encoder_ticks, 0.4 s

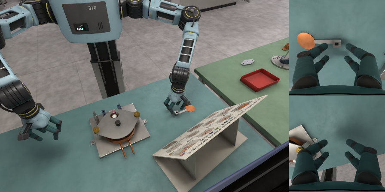R joints 97 22 -115 64 106 -73 131, 586 -157 1008, 0 0 -100, -5 -100 0, 44, tips 18 -30 131, 19 30 131, -19 30 131, -19 -30 131. L joints 63 73 -90 97 -102 66 -44, 426 397 890, 0 0 -100, 34 -94 0, 42, tips 18 29 131, 19 -29 131, -19 -29 131, -19 29 131. Torso joints 803. Base. Camera 955 197 1555, -69 5 -72, 11 99 -3
3148,2303,744,2773,3251,1220,3534,44,18,-30,131,19,30,131,-19,30,131,-19,-30,131,2762,2881,1028,3147,891,2793,1542,42,18,29,131,19,-29,131,-19,-29,131,-19,29,131,803,0,0,2048

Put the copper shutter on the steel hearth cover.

3148,2303,744,2773,3251,1220,3534,44,18,-30,131,19,30,131,-19,30,131,-19,-30,130,2741,2861,1020,3118,884,2765,1538,14,18,13,131,19,-15,131,-19,-14,131,-19,14,131,803,0,0,2048
